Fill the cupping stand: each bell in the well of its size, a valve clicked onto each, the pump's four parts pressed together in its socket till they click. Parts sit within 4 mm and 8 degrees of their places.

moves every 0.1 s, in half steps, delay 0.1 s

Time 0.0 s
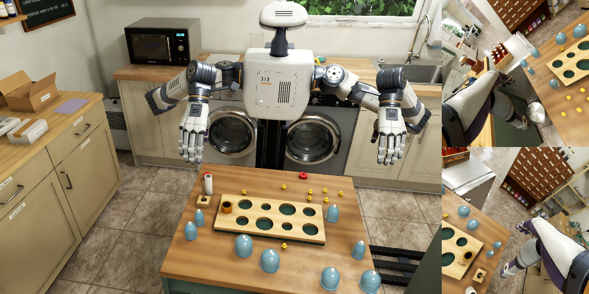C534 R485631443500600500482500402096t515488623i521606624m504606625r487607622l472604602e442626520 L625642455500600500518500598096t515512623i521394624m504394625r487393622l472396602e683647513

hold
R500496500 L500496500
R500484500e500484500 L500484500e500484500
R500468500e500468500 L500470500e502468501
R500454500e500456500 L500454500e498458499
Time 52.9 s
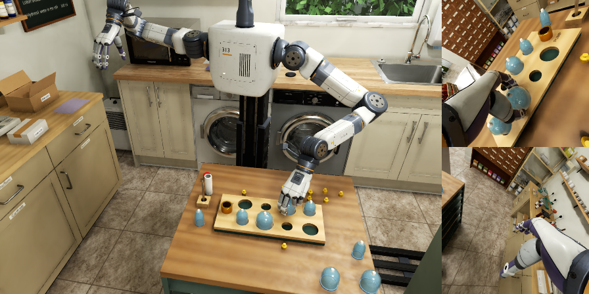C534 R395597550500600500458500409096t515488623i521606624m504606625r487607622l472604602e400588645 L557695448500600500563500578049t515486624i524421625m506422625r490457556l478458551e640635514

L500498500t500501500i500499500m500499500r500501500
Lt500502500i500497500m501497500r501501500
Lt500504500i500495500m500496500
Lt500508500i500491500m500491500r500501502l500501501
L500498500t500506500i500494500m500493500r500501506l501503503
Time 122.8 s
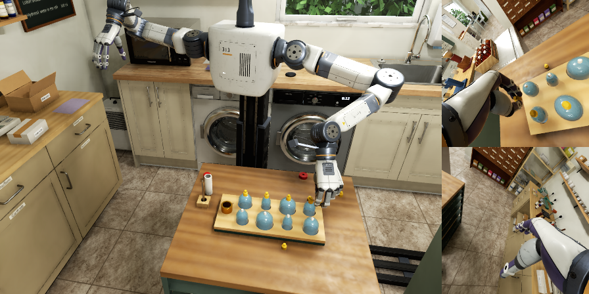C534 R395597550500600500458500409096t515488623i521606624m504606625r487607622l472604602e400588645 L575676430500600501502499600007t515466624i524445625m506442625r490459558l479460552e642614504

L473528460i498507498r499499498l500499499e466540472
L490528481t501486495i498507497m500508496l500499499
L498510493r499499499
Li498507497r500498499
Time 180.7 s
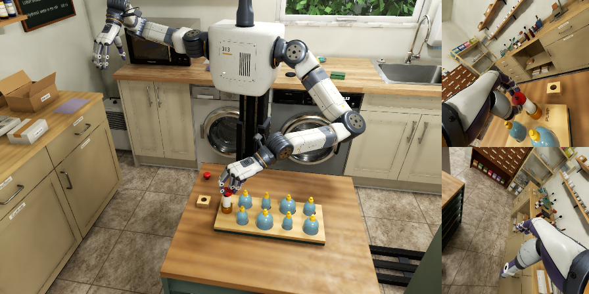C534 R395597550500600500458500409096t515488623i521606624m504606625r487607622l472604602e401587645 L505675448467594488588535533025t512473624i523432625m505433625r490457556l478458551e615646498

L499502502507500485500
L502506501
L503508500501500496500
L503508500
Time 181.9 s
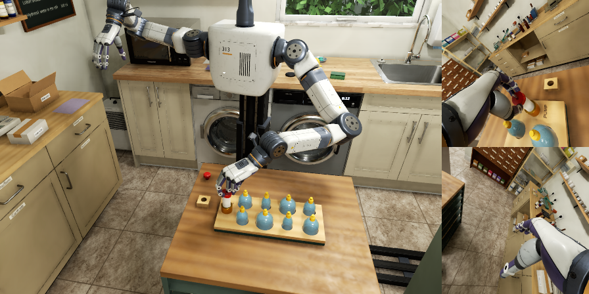C534 R396597550500600500458500409096t515488623i521606624m504606625r487607622l472604602e401587645 L504678448477597491590525534025t514473624i523432625m505434625r490457556l478458551e611646495

L491500498512500473500
L493500496513500469500
L494502498511500471500
L498504499505500481500
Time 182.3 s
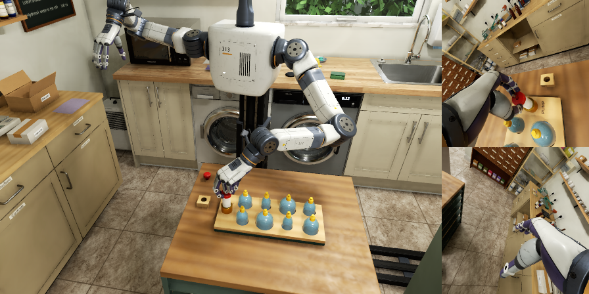C534 R395598550500600500458500409096t515488623i521606624m504606625r487607622l472604602e401587645 L503678447496600499593504535025t514473624i523432625m505434625r490457556l478458551e602644488

L502506501
L504508501501500498500
L502510501
L500512500
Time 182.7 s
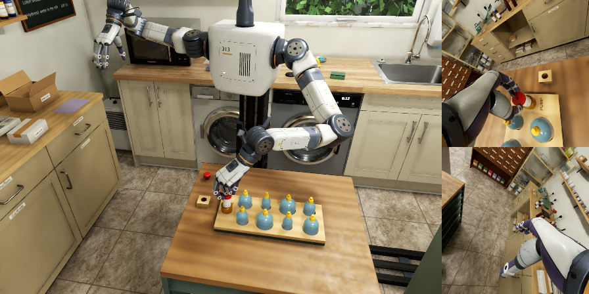C534 R396597550500600500458500409096t515488623i521606624m504606625r487607622l472604602e401587645 L504679448500600500593500536025t514473624i523432625m505434625r490457556l478458551e601644488

L500512500
L500500500
hold
hold
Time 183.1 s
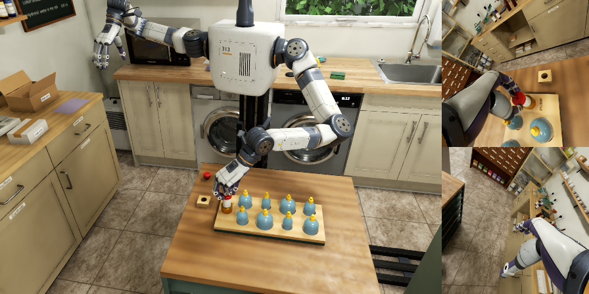C534 R395598550500600500458500409096t515488623i521606624m504606625r487607622l472604602e401587645 L504680448500600500593500535025t514474624i523432625m505434625r490457556l478458551e601644488

hold
hold
hold
Lt503479494i499512497m500509497
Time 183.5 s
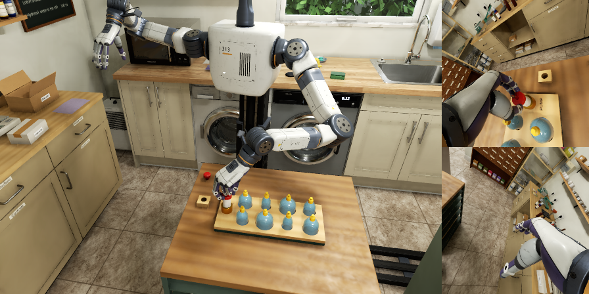C534 R395597550500600500458500409096t515488623i521606624m504606625r487607622l472604602e401587645 L504680448500600500593500536026t514474624i524432625m505434625r490457556l478458551e601644488

L500498500t501493498i500504499m500503499
Lt500501500i500499500m500499500
Lt500503500i499497500m500497500
Lt500504500i499495500m500495500
L499494502t501508500i500491500m500491500r500502504l501502504
L494470513t501506500i500495500m501493500l500501503
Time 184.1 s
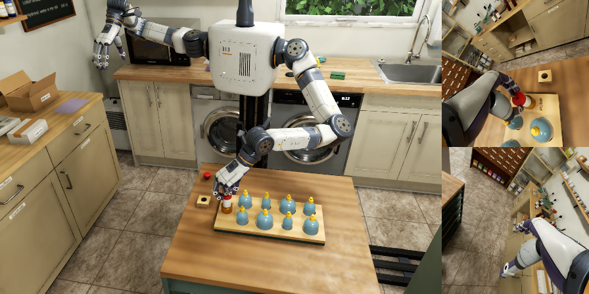C534 R395597550500600500458500409096t515488623i521606624m504606625r487607622l472604602e401587645 L504679448500600500593500536034t514478624i523428625m505429625r490457556l478458551e601644488

L486452533t501503500m501497500r500502507l501502506
L475470562i500501500r500501504l500501503
L466506588r500500504l500500503
L460530602r500500502l500500502
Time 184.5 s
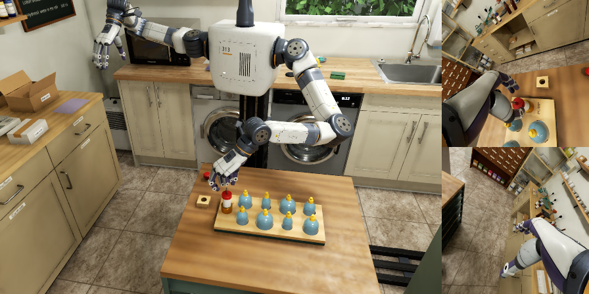C534 R395597550500600500458500409096t515488623i521606624m504606625r487607622l472604602e401587645 L500673457500600500593500536043t515482624i523424625m506424625r490459563l478461556e599645488

L461538600r500500502
L461542600r500500502
L461542600l501500501
L461542600r500501501l501500501
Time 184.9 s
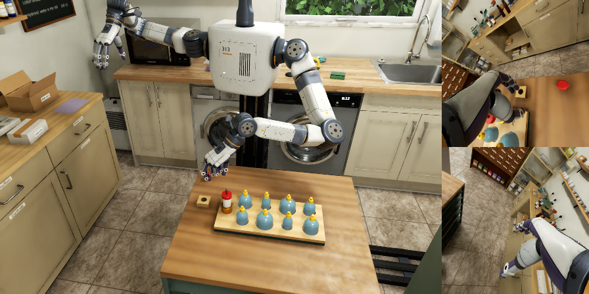C534 R395597550500600500458500409096t515488623i521606624m504606625r487607622l472604602e401587645 L492681478500600500593500536043t515482624i523424625m506424625r490459565l478461558e594654494

L461542597498500499500
L468544580
L478542557
L490528531
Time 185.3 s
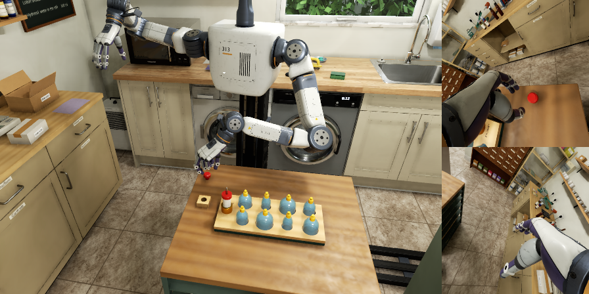C534 R395597550500600500458500409096t515488623i521606624m504606625r487607622l472604602e401587645 L485690496500600499593500536043t515482624i523424625m506424625r490460566l479461559e588662501

L497512510
hold
hold
L498512499
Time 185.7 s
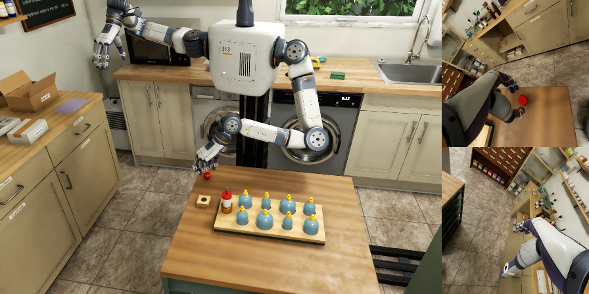C534 R395597550500600500458500409096t515488623i521606624m504606625r487607622l472604602e401587645 L484693499500600500593500536043t515482624i523424625m506424625r490460566l479461559e588663502

L498526499
L500530500503500500500
L501526498
L501516498
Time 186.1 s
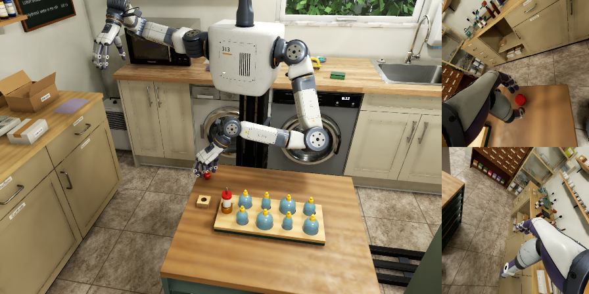C534 R395597550500600500458500409096t515488623i521606624m504606625r487607622l472604602e401587645 L484697499501600501593499536043t515482624i523424625m506424625r490460566l479461559e588664504

hold
hold
hold
L499502502t500489500i500511500m500512500
hold
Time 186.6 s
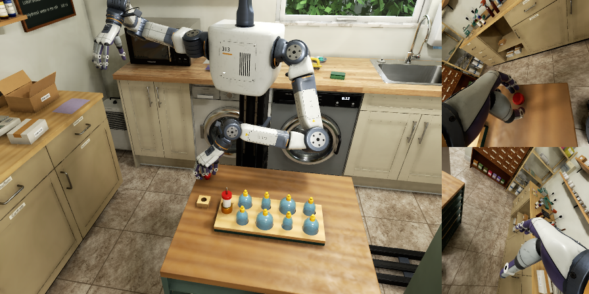C534 R395597550500600500458500409096t515488623i521606624m504606625r487607622l472604602e401587645 L484699499500600501593499536042t515482624i523425625m506425625r490460566l479461559e589664504

L499502502t500489500i500512500m500513500
Lt500497501i500505500m500503500
Lt501496499i500502499m500503498
Lt502485496i499505498m499506497r500499498l500500498
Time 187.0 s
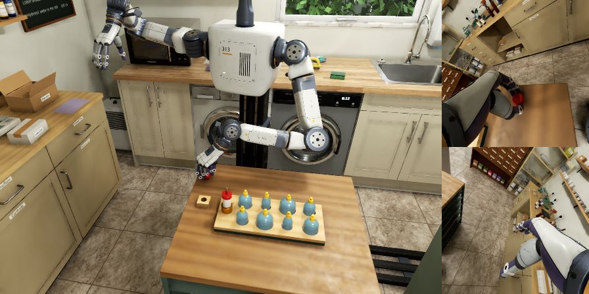C534 R395597550500600500458500409096t515488623i521606624m504606625r487607622l472604602e401587645 L484699499500600501593499536025t515475625i524435626m507435626r490460566l479461559e588664504

L500502500t503476492i499509497m499511495r500500497
L500496500t502475491i498511496r500500497l501500497
L500470497t502475491i498513496m500514494r500500497
L503440490r500500497l501499498
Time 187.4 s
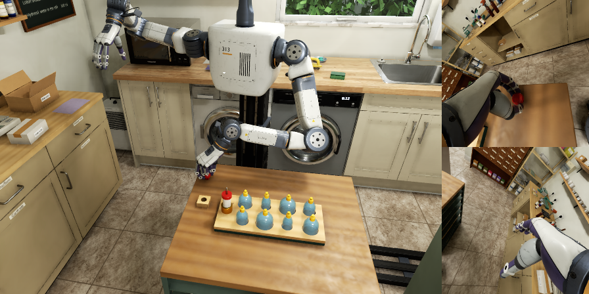C534 R395597550500600500458500409096t515488623i521606624m504606625r487607622l472604602e401587645 L484698499501600501593499536022t516472624i524435625m506435625r490460563l479461557e588663504

L511422471r500500497l500500498
L521420447r500500497l500500498
L530430426
L533442416t501476492r500499497l500499498
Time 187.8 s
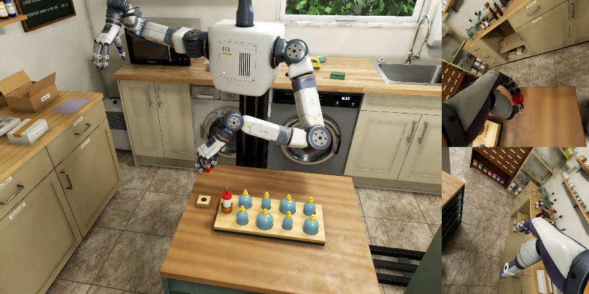C534 R395597550500600500458500409096t515488623i521606624m504606625r487607622l472604602e401587645 L487683491500600500593500536022t516472624i524435625m507435625r490460559l479460554e590657496

L537450408500500500500
L537452408e532452464
L537454408m499514495r500499499l500499499
L535452407
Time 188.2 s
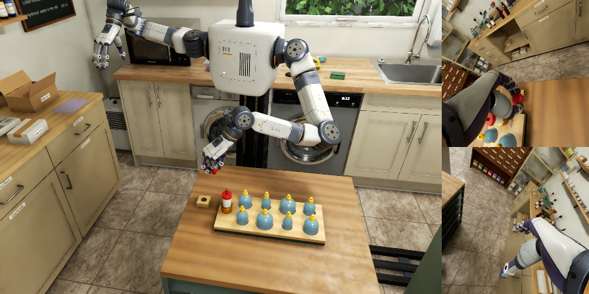C534 R395597550500600500458500409096t515488623i521606624m504606625r487607622l472604602e401587645 L494672472500600500593500536022t515472624i524435625m507435625r490459557l478459552e596647488

L535454407
L536460410499500502500r500499499
L531482425
L524502442
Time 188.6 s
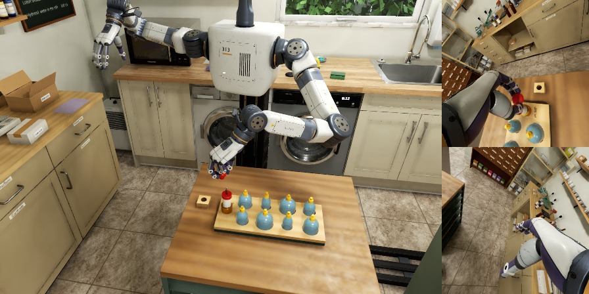C534 R395597550500600500458500409096t515488623i521606624m504606625r487607622l472604602e401587645 L501664453500600500593500535022t515472624i524435625m506436626r490458556l478459551e599640484

L513510469
hold
hold
hold
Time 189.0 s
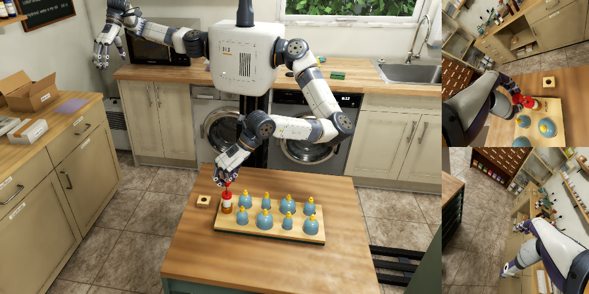C534 R395597550500600500458500409096t515488623i521606624m504606625r487607622l472604602e401587645 L504665448500600500593500536022t515472624i524435625m506436626r490458556l478459551e600640484

hold
hold
L500506500
L500510500
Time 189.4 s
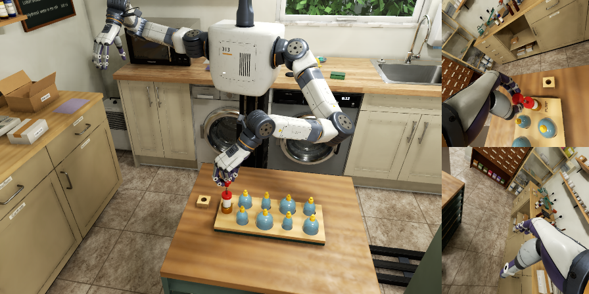C534 R395597550500600500458500409096t515488623i521606624m504606625r487607622l472604602e401587645 L504665448500600500593500536022t515472624i524435625m506436626r490458556l478459551e600640485

L499512502
L499512502
L500512500
L501512498
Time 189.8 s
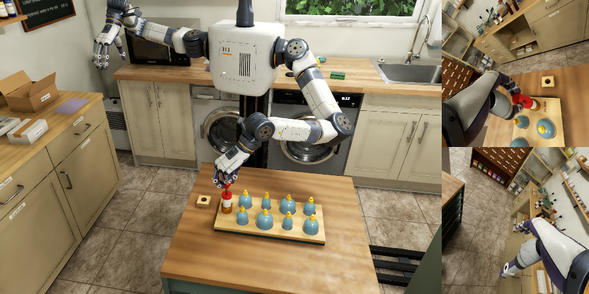C534 R395597550500600500458500409096t515488623i521606624m504606625r487607622l472604602e401587645 L504668448500600500593500536022t515472624i524435625m506436626r490458556l478459551e600641485

L501510498
L500512500
L500512500
L500512500
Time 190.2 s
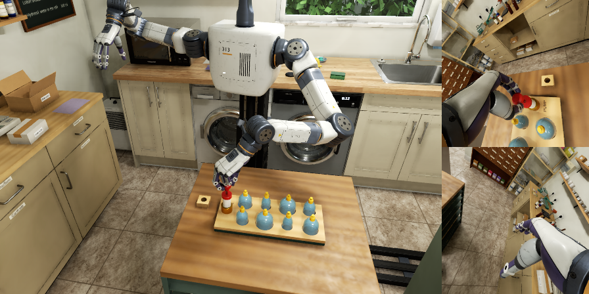C534 R395597550500600500458500409096t515488623i521606624m504606625r487607622l472604602e401587645 L504670448499600500593501536022t515472624i524435625m506436626r490458556l478459551e600642486

L500500500
hold
hold
hold
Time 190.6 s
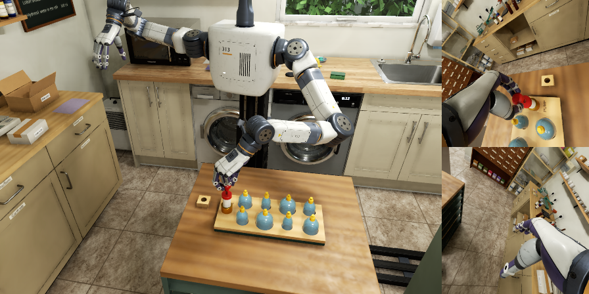C534 R395598549500600500458500409096t515488623i521606624m504606625r487607622l472604602e401587645 L504670448500600500593500536022t515472624i524435625m506436626r490458556l478459551e600642486

hold
hold
L500498500t500480494i499510497m500511495r500499500
Lt500492498i499504499m500504498
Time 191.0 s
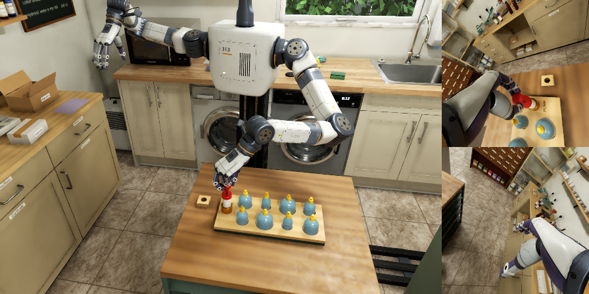C534 R395597550500600500458500409096t515488623i521606624m504606625r487607622l472604602e401587645 L504670448500600500593500536022t515473624i524435625m506435626r490458556l478459551e600642486

Lt500501500i500499500m500499500r500501500
Lt500503500i500497500m500497500r500501500
Lt500504500i500495500m500495500
L502494501t500508500i500491500m500490500r500502502l500501503
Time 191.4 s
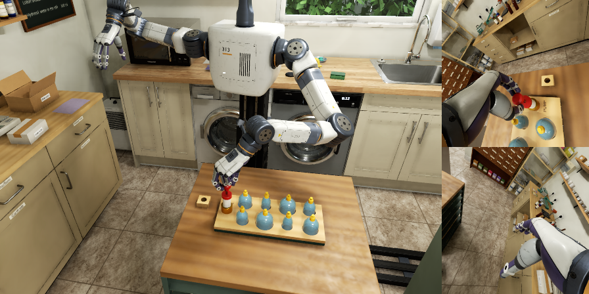C534 R395597550500600500458500409096t515488623i521606624m504606625r487607622l472604602e401587645 L504669448500600500593500536029t515476624i524432625m506432626r490458556l478459551e600642486

L504466508t500506500i500493500m500493500r500501506
L507434516t500503500l501503504
L513414531r500500503l501502503
L520410545r500500502l501501503
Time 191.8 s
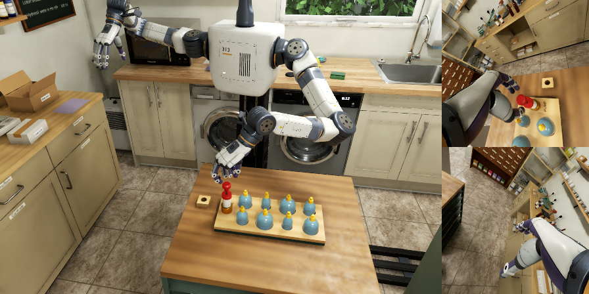C534 R395598549500600500458500409096t515488623i521606624m504606625r487607622l472604602e401587645 L505658451499600500593501536041t515481624i524425625m506425626r490459562l479461556e601638484

L521420546r500500502
L518438538l500500502
L511464522r500500502
Lr500500502l500500502
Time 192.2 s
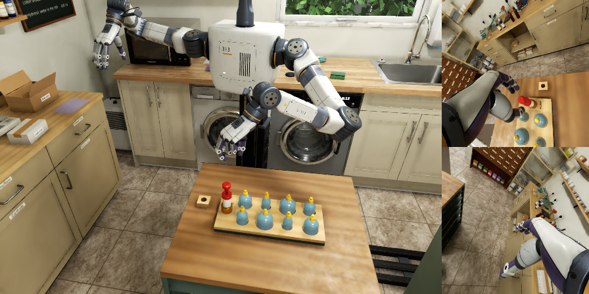C534 R395597550500600500458500409096t515488623i521606624m504606625r487607622l472604602e401587645 L509645459499600499593501536041t515481624i524425625m506425626r490460564l479461558e604633482

hold
hold
hold
hold
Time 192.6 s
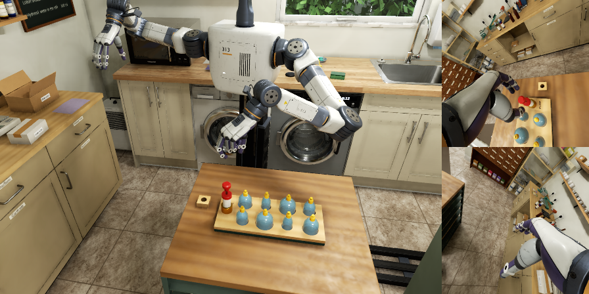C534 R395597550500600500458500409096t515488623i521606624m504606625r487607622l472604602e401587645 L509645459500600500593500536041t515481624i524425625m506425626r490460566l479461560e604633482

hold
hold
hold
hold
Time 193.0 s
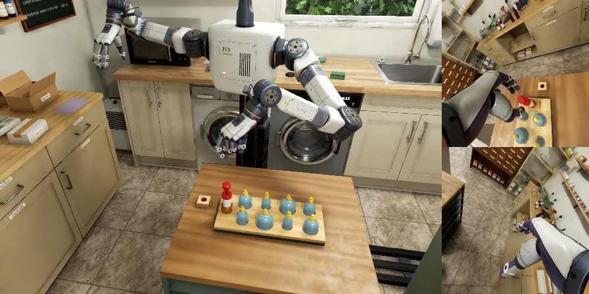C534 R395597550500600500458500409096t515488623i521606624m504606625r487607622l472604602e401587645 L509645459500600500593500536041t515481624i524425625m506425626r490459566l479461560e604633482

hold
hold
hold
hold
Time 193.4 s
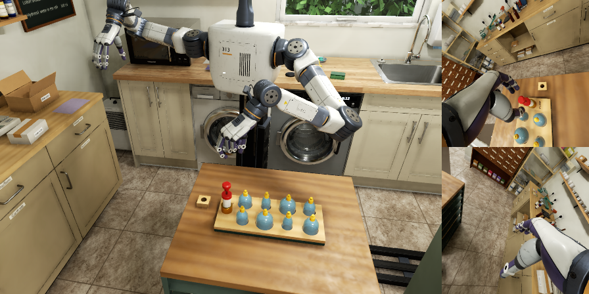C534 R395597550500600500458500409096t515488623i521606624m504606625r487607622l472604602e401587645 L509645459500600500593500536041t515481624i524425625m506425626r490459566l479461560e604633482

done
